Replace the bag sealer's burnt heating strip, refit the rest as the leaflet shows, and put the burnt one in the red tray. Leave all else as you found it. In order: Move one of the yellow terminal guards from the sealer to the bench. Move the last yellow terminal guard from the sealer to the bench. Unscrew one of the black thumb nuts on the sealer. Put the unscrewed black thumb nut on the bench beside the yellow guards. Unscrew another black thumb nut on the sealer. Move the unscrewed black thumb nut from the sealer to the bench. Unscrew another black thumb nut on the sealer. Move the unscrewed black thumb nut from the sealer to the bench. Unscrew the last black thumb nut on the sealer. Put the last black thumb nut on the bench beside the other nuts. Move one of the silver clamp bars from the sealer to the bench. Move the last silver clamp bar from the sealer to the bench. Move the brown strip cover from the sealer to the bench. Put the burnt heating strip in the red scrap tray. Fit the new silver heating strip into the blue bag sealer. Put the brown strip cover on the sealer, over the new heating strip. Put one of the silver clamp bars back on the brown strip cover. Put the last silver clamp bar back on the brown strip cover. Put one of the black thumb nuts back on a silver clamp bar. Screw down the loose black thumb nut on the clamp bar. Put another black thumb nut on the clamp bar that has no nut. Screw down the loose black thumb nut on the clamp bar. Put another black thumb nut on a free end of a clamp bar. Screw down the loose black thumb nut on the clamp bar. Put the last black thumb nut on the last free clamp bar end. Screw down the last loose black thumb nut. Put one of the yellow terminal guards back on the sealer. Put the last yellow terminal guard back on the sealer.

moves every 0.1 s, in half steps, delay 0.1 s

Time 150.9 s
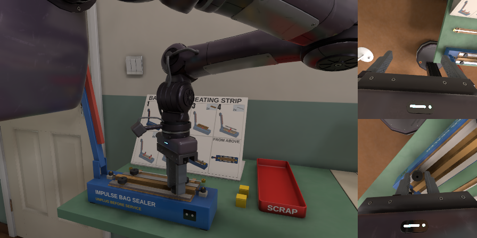C510 R498566374500600499451501587032e556485333 L404502452500600500594500465110e349427402

hold
R500500500500500500497
R501500498
R499498497500500500497
R499498497
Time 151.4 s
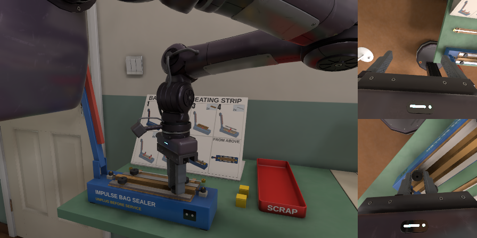C510 R498566374500600499451501587026e556485333 L404502452500600500594500465110e349427402

R499498497500500500497
hold
hold
R499498497500500500497
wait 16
R499498497500490500500
R499498497500462500500
R499498497500434500500
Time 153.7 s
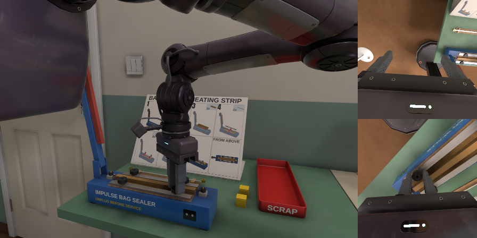C510 R498566374501600499444501583024e556485333 L404502452500600500594500465110e349427402

R499498497499424502500
R499498497499424502500
R499498497500422500500
R499498497500422500500
R500498500500424500500
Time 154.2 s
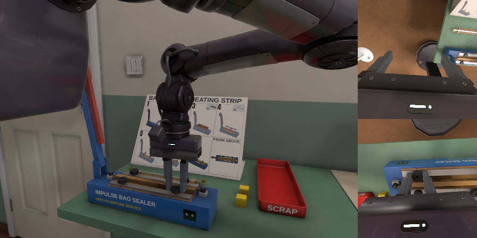C510 R498566374501600499403501525024e556484333 L404502452500600500594500465110e349427402

R500498500500424500500
R500498500502422501500
R501498498502422501500
R501498498500424500500
R501498498500424500500
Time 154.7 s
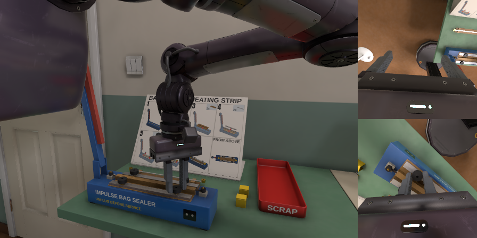C510 R498566374501600500412501452024e556483333 L404502452500600500594500465110e349427402

R499498497500422500500
R499498497500422500500
R499498497500422500500
R501498498500424500500
R501498498499424502500
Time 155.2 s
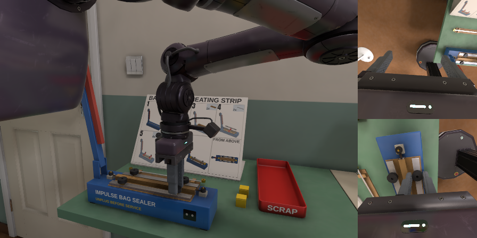C510 R498566374501600500468500405024e556482333 L404502452500600500594500465110e349427402

R501498498500424500500
R499498497500422500500
R499498497500422500500
R499498497500432500500
R501498498500462500500
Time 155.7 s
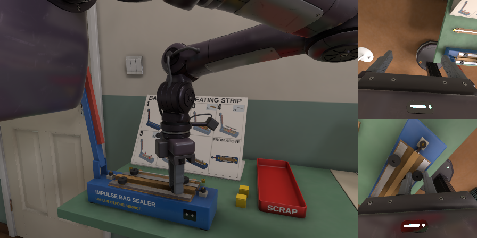C510 R498566373500600500540500408024e556481333 L404502452500600500594500465110e349427402

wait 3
R501498498500500500500
hold
hold
R501496498e500488504
Re501486507
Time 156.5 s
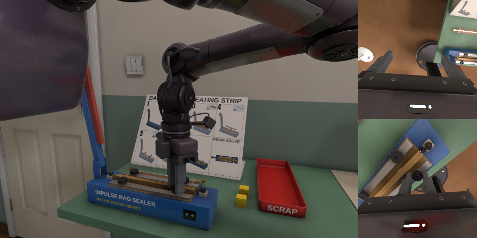C510 R498566373500600500549500413024e557481333 L404502452500600500594500465110e349427402

R501500498e499506502
hold
hold
hold
hold
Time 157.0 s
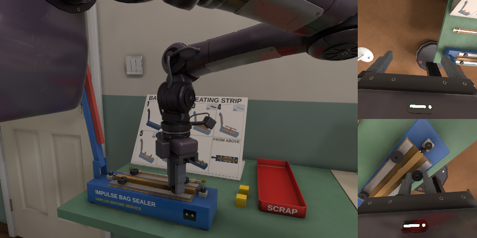C510 R498566373500600500549500413024e557481333 L404502452500600500594500465110e349427402

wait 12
R501500498500500500514
hold
hold
hold
hold
R499498497
hold
hold
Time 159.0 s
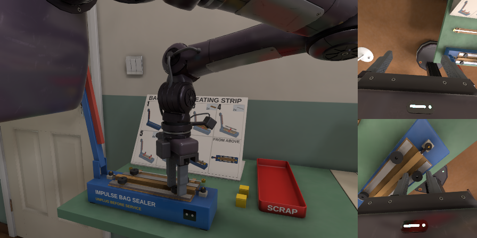C510 R498566373500600500549500413038e557481333 L404502452500600500594500465110e349427402

hold
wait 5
R499500497500526500494e500482509
R499500497500556500500e498462517
R498498499501580498500e500452522
R498498499500598500504e498464517
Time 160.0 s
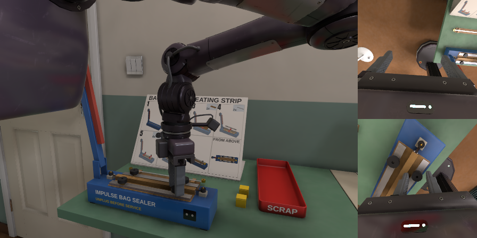C510 R498566373500600500522500403038e557477334 L404502452500600500594500465110e349426402

R501498498500604500500e500478509
R501498498500604500500e499486506
R499498497500604500500e498500504
R499500497500604500500e500508500
R499500497500604500500e497498505
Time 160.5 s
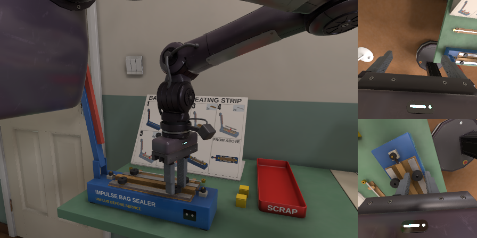C510 R498566374500600500437500422032e556471337 L404502452500600500594500465110e349426402

R501498498501604498500e498490508
R501498498501604498500e497498505
R498500499500604500500e499506502
R499500497500604500500e497498505
R499500497500604500500e499492506
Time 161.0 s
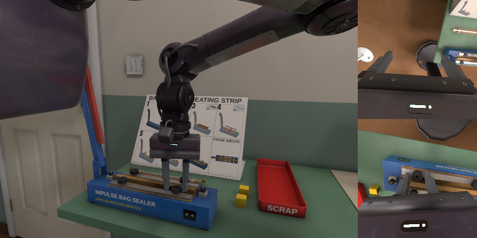C510 R498566374500600500402500521032e556471338 L404502452500600500594500465110e349426402

R499498497500604500500e498498504
R499498497500604500500e500504500
R499500497500606500500
R500500500500606500500e497496505
R501498498500604500500e495492506
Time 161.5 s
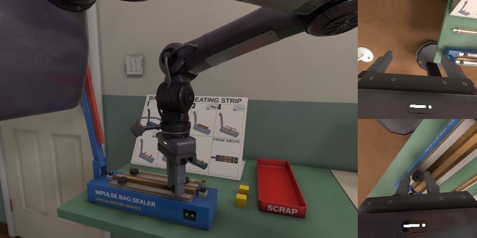C510 R498566374500600500466500594032e556471338 L404502452500600500594500465110e349427402

R499498497500604500500e497502501
R499500497500604500500e498510499
R501498498500604500500e499510497
R499498497500604500500e498496504
R499500497500604500500e496492507
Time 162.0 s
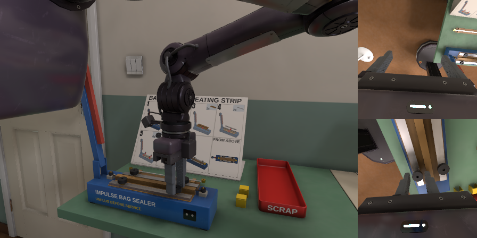C510 R498566374500600500553500585032e556471337 L404502452500600500594500465110e349426402

R499498497500604500500e499498502
R498498499500602500500
R501500498500588500500
R502500496500566500500
R501498498500536500500
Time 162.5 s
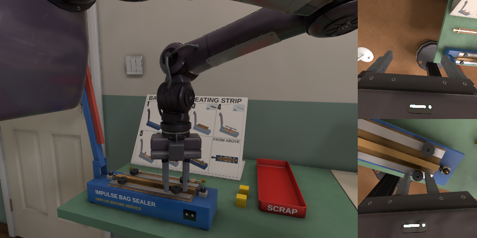C510 R498566373500600500600500499032e556472337 L404502452500600500594500465110e349427402

hold
hold
R498498499500500500500
hold
hold
R499502497
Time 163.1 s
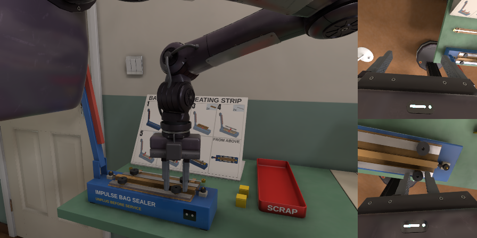C510 R498566374500600500599500489032e556472337 L404502452500600500594500465110e349427402

R499504497500500500496
hold
hold
hold
R501498498500500500496
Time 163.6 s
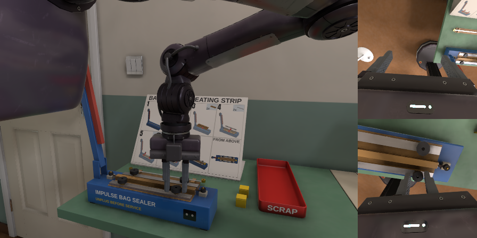C510 R498567374500600499599500489028e556473337 L404502452500600500594500465110e349427402

hold
R499498497502500501496
hold
hold
R499500497500500500506
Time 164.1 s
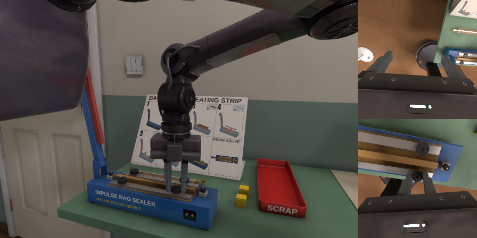C510 R498567374500600500599500489023e556473336 L404502452500600500594500465110e349427402

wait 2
R499500497500474500500
R499500497500444500500
R499498497500420500500e498488508
R498498499500406500506e496484512
R498498499500400500500e495488511
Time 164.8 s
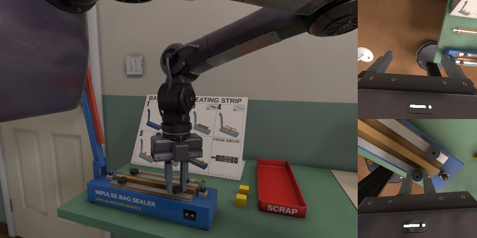C510 R498567373500600500596500527023e556471337 L404502452500600500594500465110e349427402

R498498499500398500500e496492509
R498498499500396500500e496492509
R496498498500398500500e497488510
R496498498500398500500e497488510
R496498498500396500500e496488509
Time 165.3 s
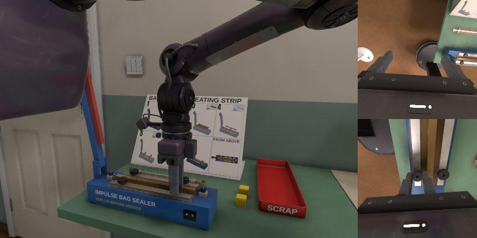C510 R498567374500600499522500598023e556468339 L404502452500600500594500465110e349427402

R496498498500398500500e496488509
R496498498500398500500e497488505 Le507504504
R497498496499398502500e496488507
R497498496499398502500e498488504
R497498496500396500500e496486507
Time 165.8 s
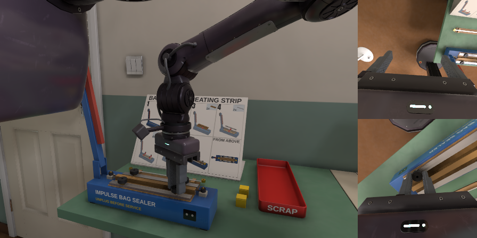C510 R498567374501600500430501572023e555465341 L404502452500600500594500465110e349427402

R497498496500396500500e496486507
R497498496499398502500e498488504
R497498496500398500500e498486504
R498498495500398500500e495486506
R498496495500398500500e496486504
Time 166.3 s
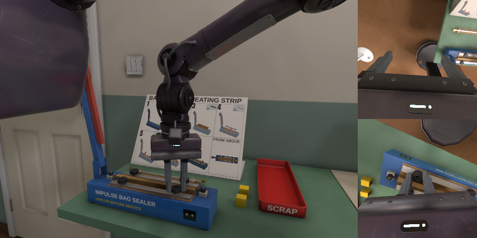C510 R498567374500600501402501481023e554461342 L404502452500600500594500465110e349426402

R500496496500396500500e501504498
R500496496498396499500e504508497
R500496496500398500500e496496503
R499496497500398500500e496492504
R499496497498398499500e500506500
